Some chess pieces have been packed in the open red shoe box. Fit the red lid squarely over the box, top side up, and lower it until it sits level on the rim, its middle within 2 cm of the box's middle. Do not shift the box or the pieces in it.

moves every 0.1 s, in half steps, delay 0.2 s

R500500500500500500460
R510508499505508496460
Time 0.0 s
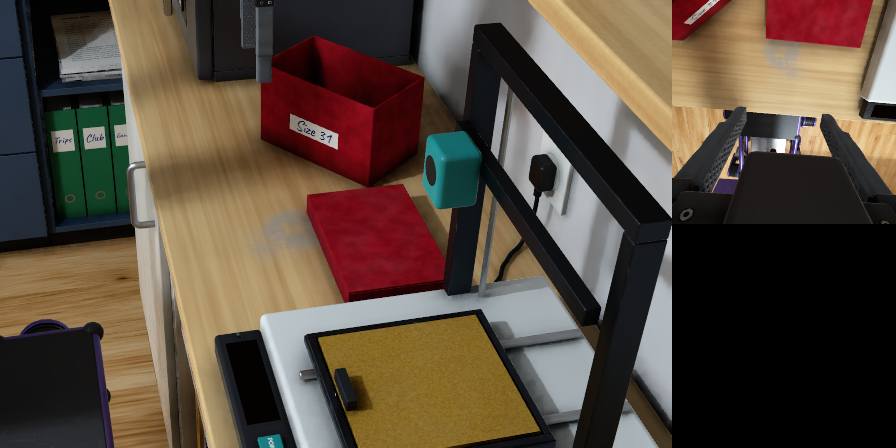C535 R482651550500600500526500403080e395585537

R523522499512520493460
R532530497518530490460
R533534499519532489460
R533532499520532486460
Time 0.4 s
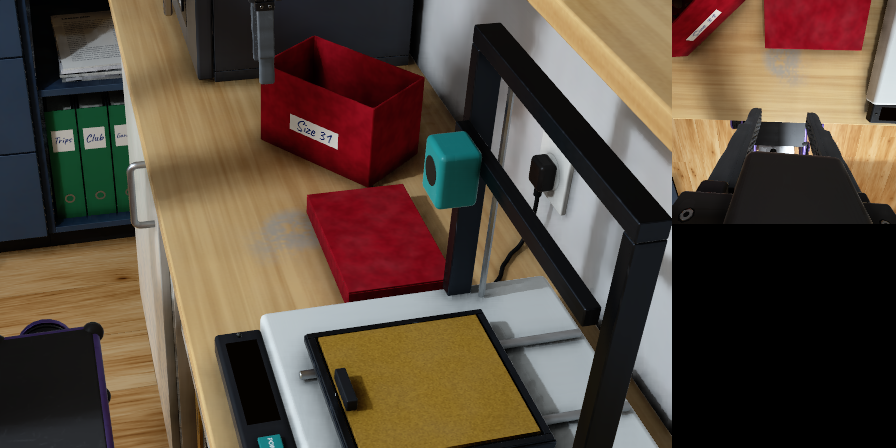C535 R486655549505600507513507401040e395585536

R533534499520530486500
R533534499520530486500
R533534499519532489500
R532534497519532489500
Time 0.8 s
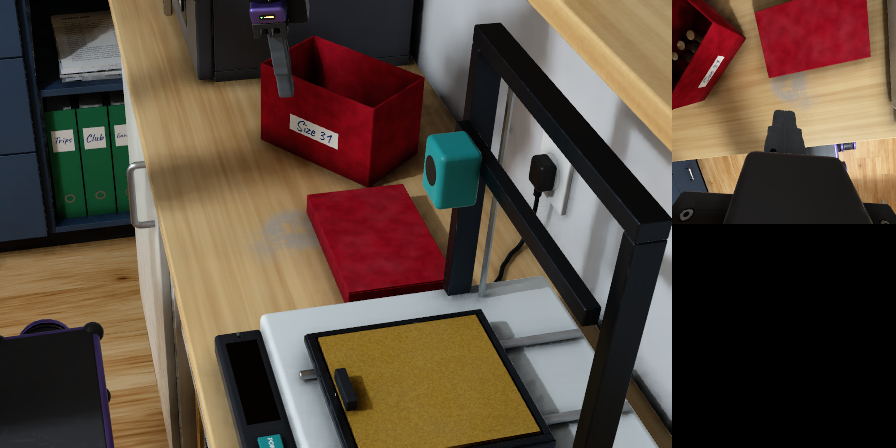C535 R493662549517597519492521403000e395585534

R530536498518530487500
R530534498518530487500
R530534498520532486500
R530536496520532486500
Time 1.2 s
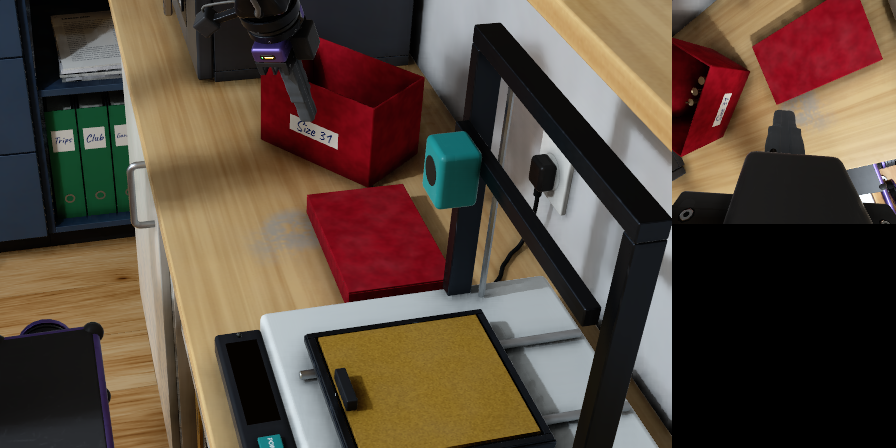C535 R500670549531591527472536411000e396585532

R527534495518532487500
R529534497519530489500
R527536498521530488500
R527536495518532487500
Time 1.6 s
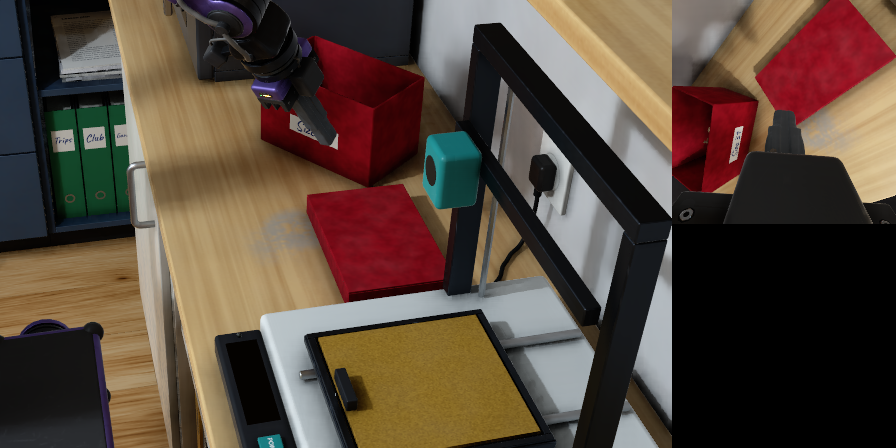C535 R505676548544585530458549424000e397585531

R526536497518530487500
R527536498520530486500
R528536493520532486500
R522528495515526490500
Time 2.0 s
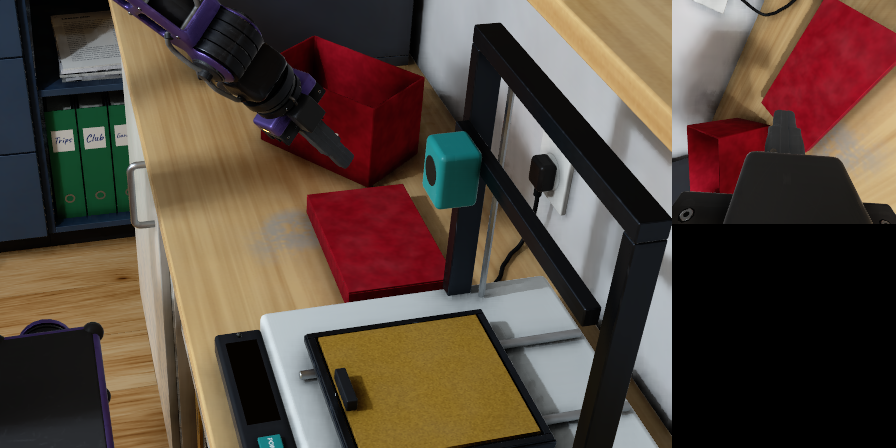C535 R512685547560574530447565446000e402588527

R513520494511518494500
R507514499509512495500
R506514498507512496500e510506509
R510512502507512496500
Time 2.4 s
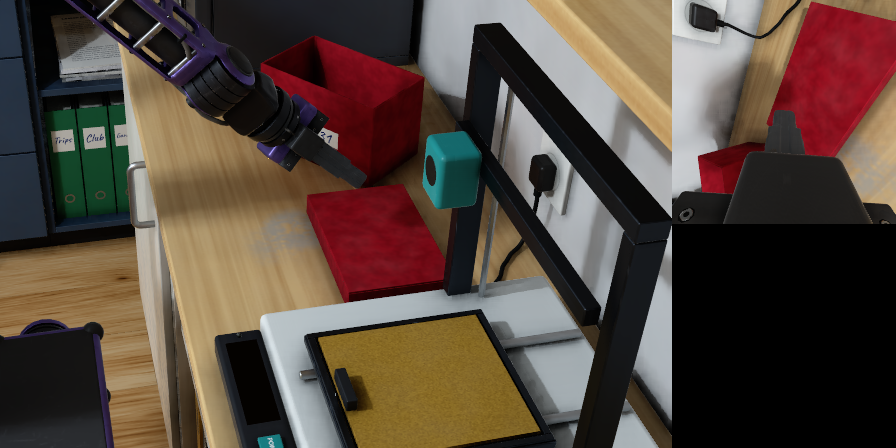C535 R515691546568568526443572461000e405591517

R513516497509514495500
R519526495514520491500
R523530494517526489500
R520526493514526488500
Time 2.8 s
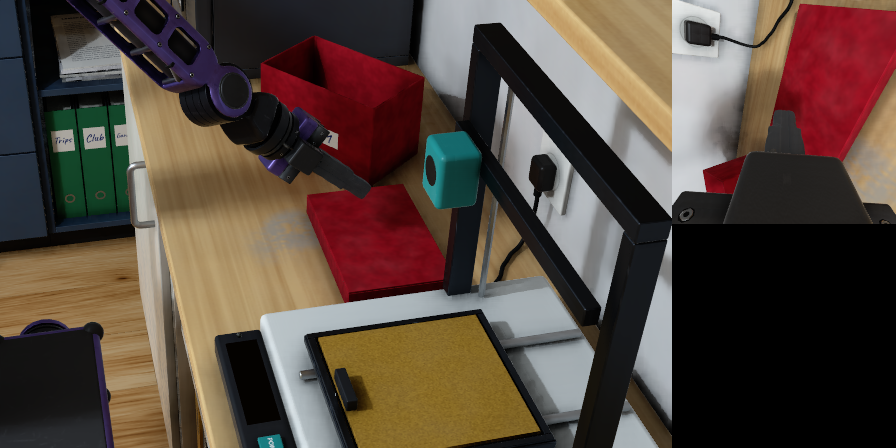C535 R518695546573564523442577473000e409592527

R515518493511520491500
R507510496506512495500
R503504497
hold
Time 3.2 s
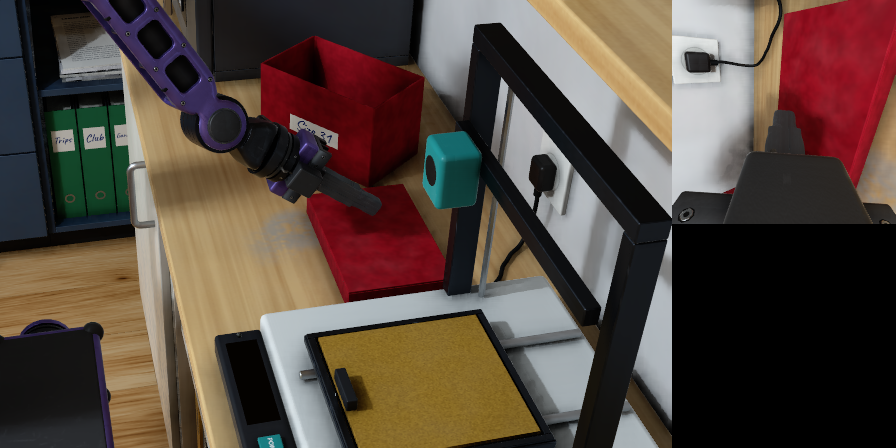C535 R521699544580557517444582488000e413596537

hold
R499524498
R500546497
R502546499
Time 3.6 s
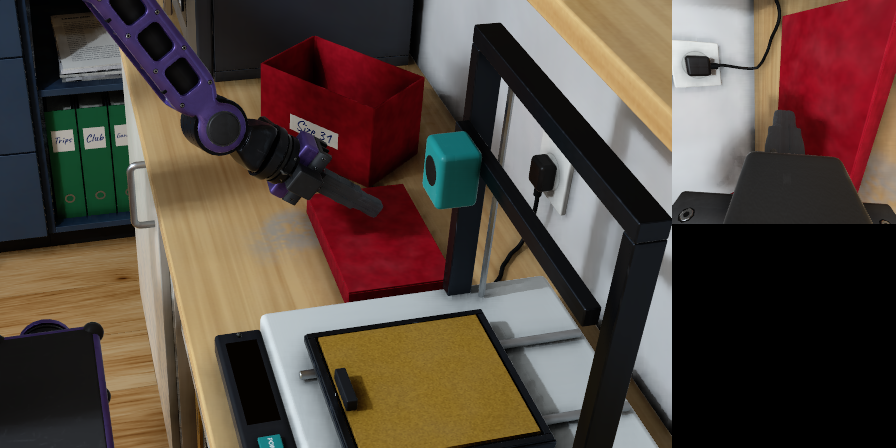C535 R521701545580557517444582488000e414597537

R499528498
R494512499500498500500
R489508496
R474508493498494501500
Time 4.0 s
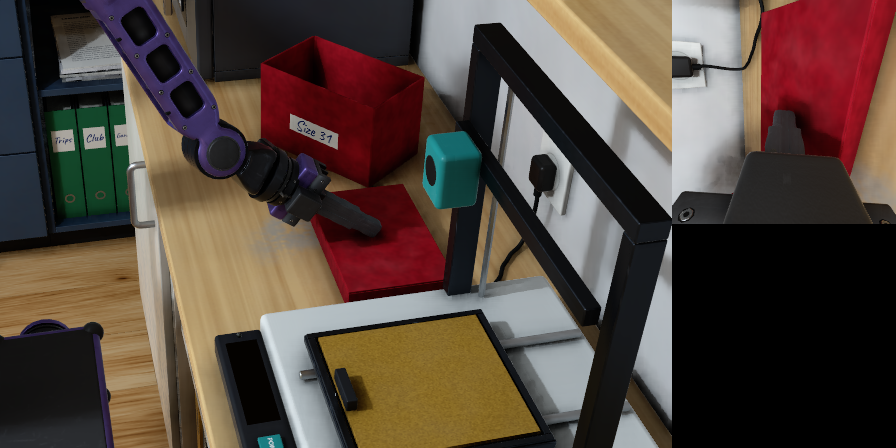C535 R522707544581557517445582488000e418600539

R460508489498490501500
R446508485500486503500
R438508481500482503500
R431508479500480503500
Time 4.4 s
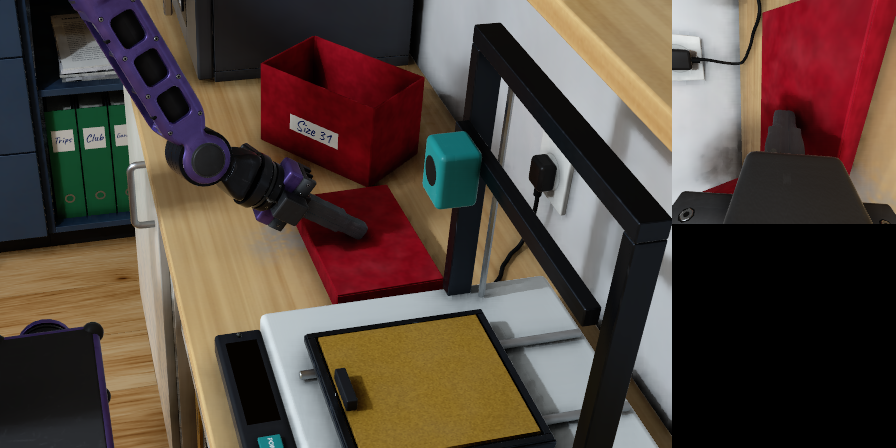C535 R514707542580556523446583484000e416598535

R429508481498480504500
R431508482498482504500
R431508482500482503500
R429508481500480503500e483488464
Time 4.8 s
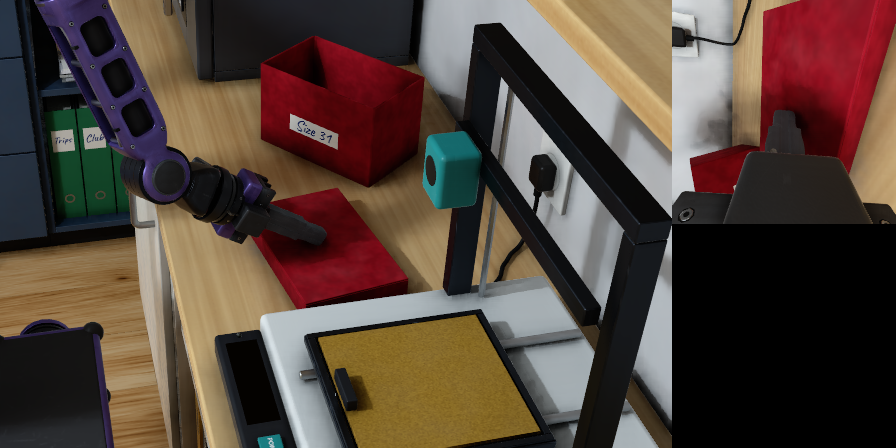C535 R500707538576556533449583476000e412594529

R428508482498480504500
R429508484498480504500
R429508484500480503500
R429508481500480503500
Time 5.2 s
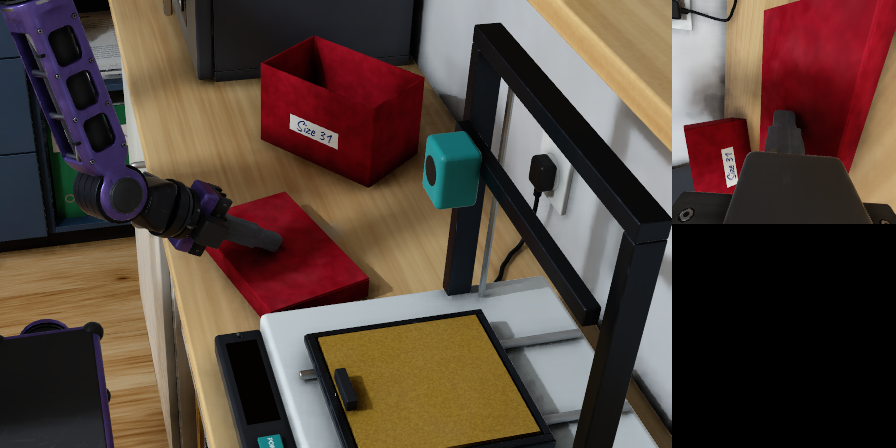C535 R486707535570556543453583469000e408592523

R429508481498482504500
R436508483498484504500
R446508485498484504500
R460508489500488503500
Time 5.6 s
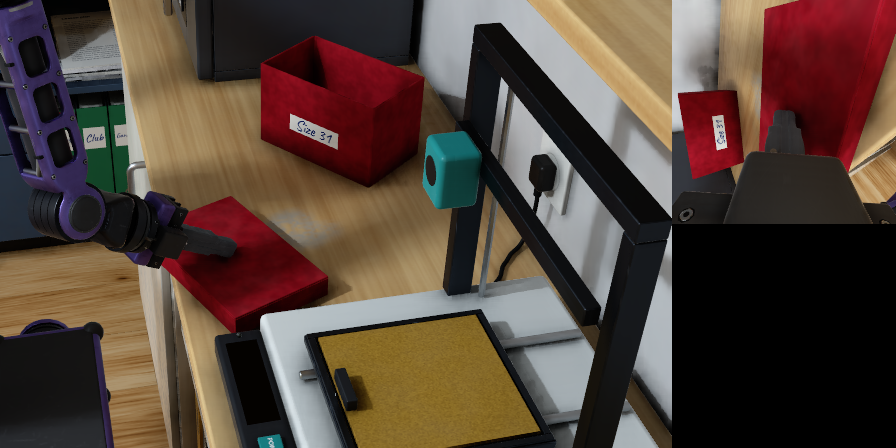C535 R472707531564556552457583463000e405590518

R471508493500492503500
hold
R493508498
hold
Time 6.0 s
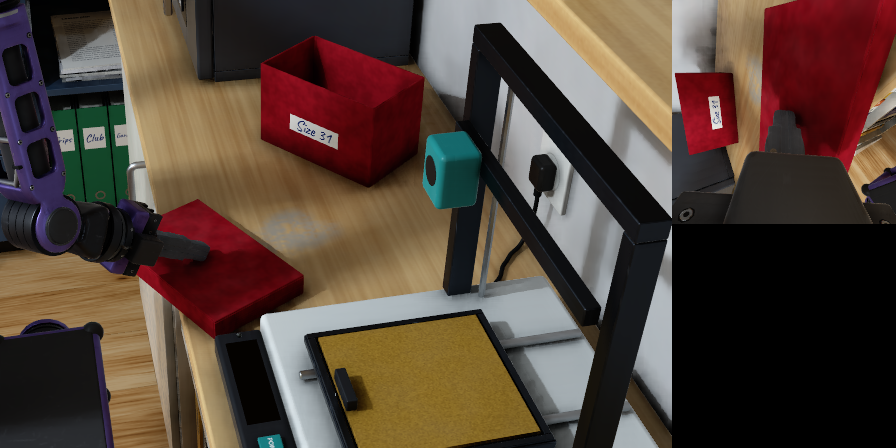C535 R466707529561556556460583461000e404590516

hold
R493490495503500497500
R487476490509500492500
R478474479511500488500
R466484468511500488500
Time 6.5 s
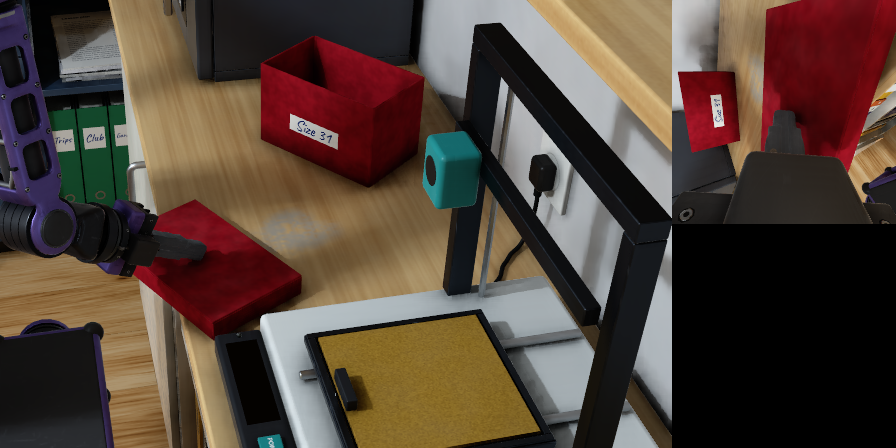C535 R465705528563552558462585464000e403590514

R461490462511498488500
R460492461513498487500
R453506456519500482500
R450522453524500475540
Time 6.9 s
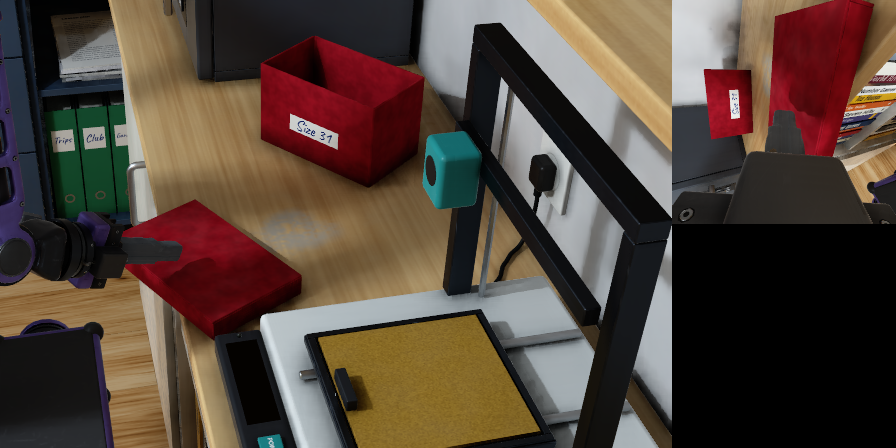C535 R457702521567541562471591472000e404592506

R465542467527500473540
R484550487525500471540
R501542502525500474533
R508528506522500476500e518594431
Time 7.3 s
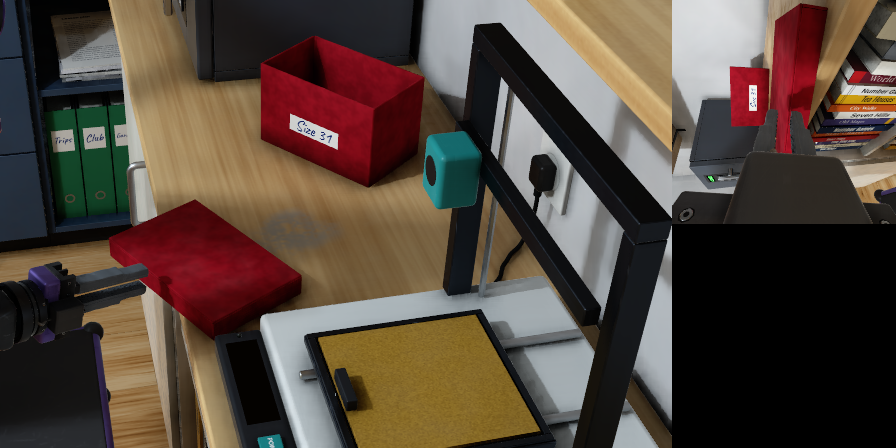C535 R449710514572515567489599489028e416614484

R507514505514500486500e503554456
Re497516484
hold
hold
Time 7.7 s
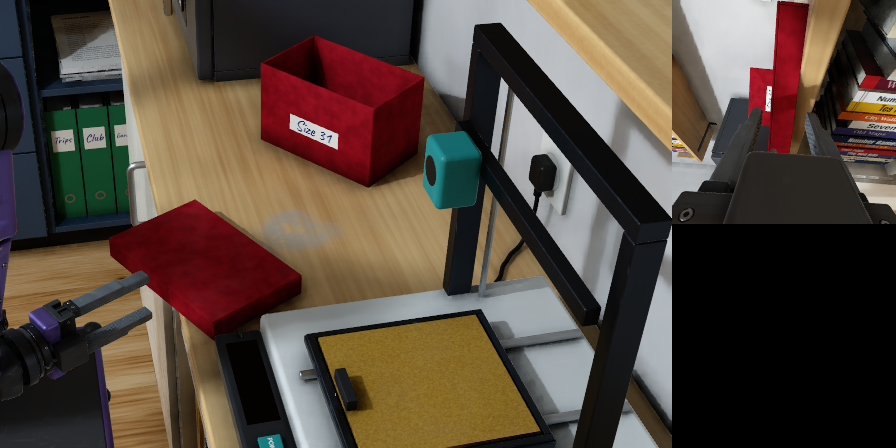C535 R450713515573499568501600500046e418627474

R510498512
R521498522
R519498520
R514500514
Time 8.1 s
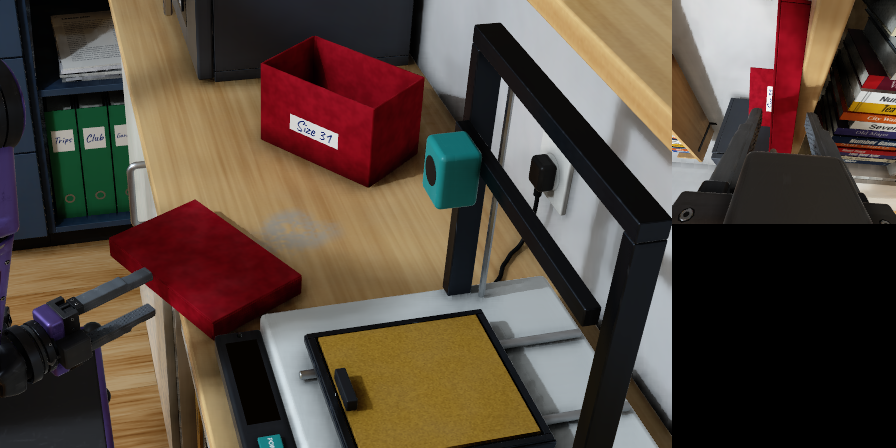C535 R452713517573500568500600500046e419626476

hold
R503500503
hold
hold
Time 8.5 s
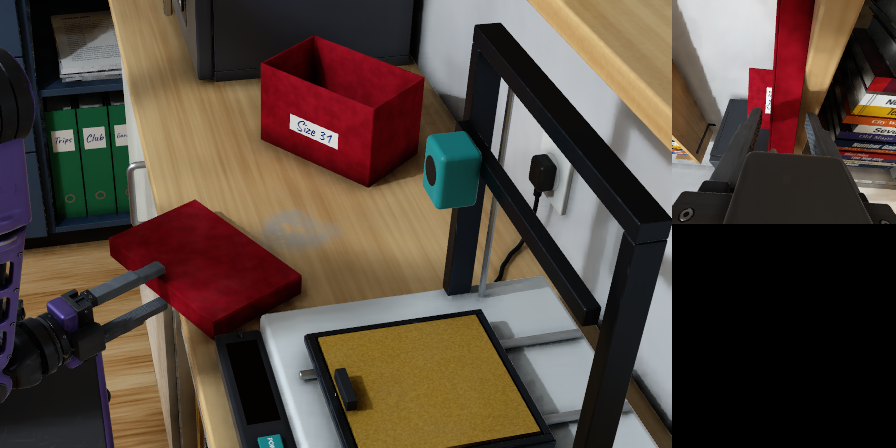C535 R454713519573500568500600500046e420626477

R500500500500500500460
R500500500500500500460
R500500500500500500460
R499500498500500500469
hold
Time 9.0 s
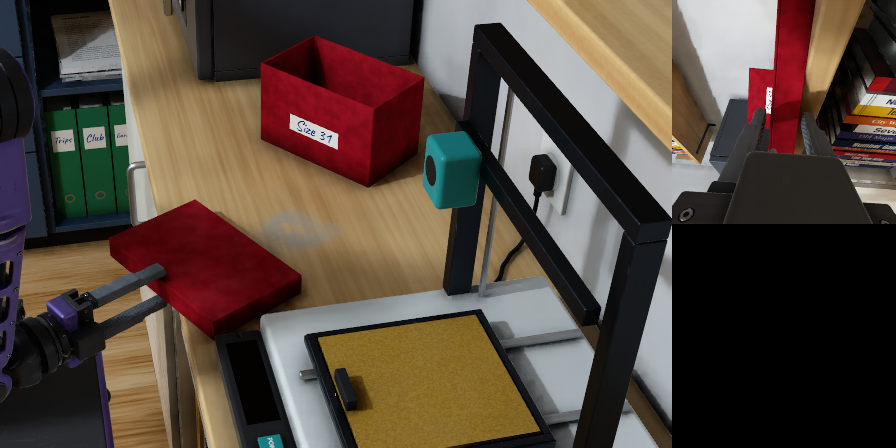C535 R454713519573500568500600500029e420626477

R500500500
hold
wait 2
R501478502499498498500
R504454507
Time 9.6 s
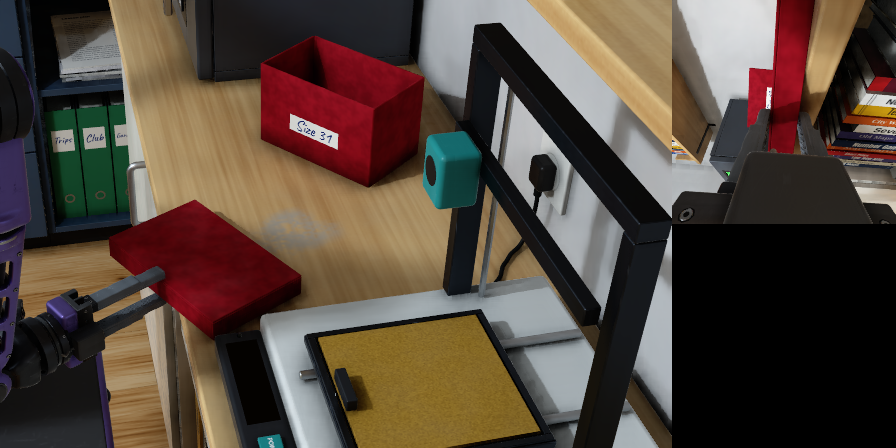C535 R454713519573500568500600500029e420626477

R511432522500496500500
R521418537
R529418551500496500500
R536426561502494499500
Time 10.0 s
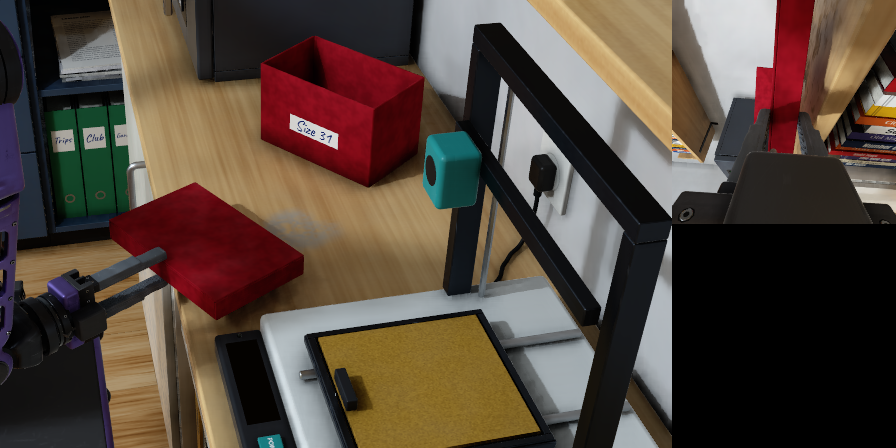C535 R456702522572500570500600499029e415612485

R540436570502494499500
R544444578500496500500
R545452582500496500500
R546458584502496499500
